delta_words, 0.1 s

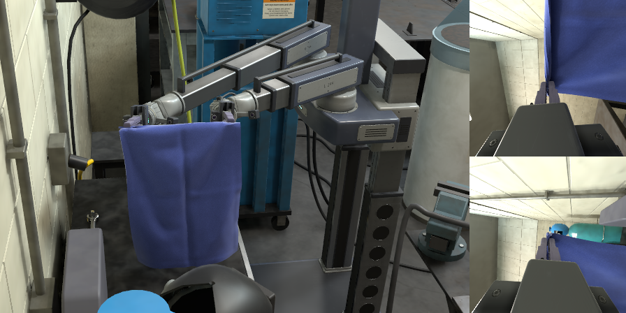R -232 731 1403, -11 -32 -94, 6 94 -33, 4. L 16 730 1443, 10 -32 -94, -4 94 -33, 4. Camera 1137, 2 50 87, 100 -4 0

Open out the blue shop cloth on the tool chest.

R right 1 up 1 away 1 tipaway 0 close 4 L up 1 away 1 tipaway 0 close 4
